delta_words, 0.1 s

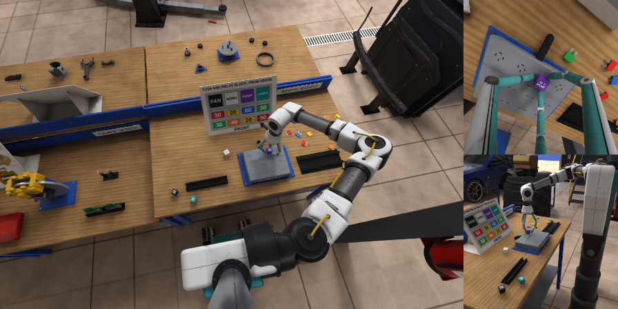R 199 1065 500, 1 100 -1, 98 -1 19, 39, tips 0 -24 198, 23 14 199, -23 14 199. Base. Camera 1140, 0 91 41, 100 0 0

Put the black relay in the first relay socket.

R right 0 open 7t500495501i502501500m497501501 B500500500
